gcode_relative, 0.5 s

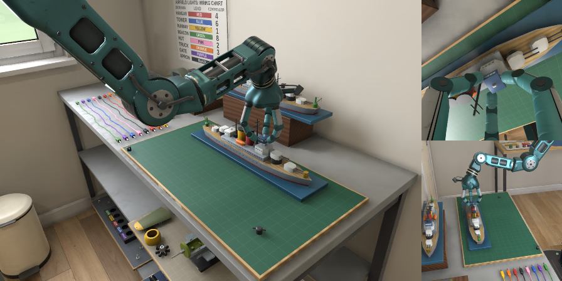R 596 28 108, 0 0 -100, -86 -51 0, 31, tips 0 -23 152, 22 12 152, -21 12 152. Base. Camera 57 -527 491, 49 74 -46, 82 -57 -5

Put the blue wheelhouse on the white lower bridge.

G91 G1 X1.0 Y0.1 Z-3.3 A0.2 B0.1 C-0.2 S16.5
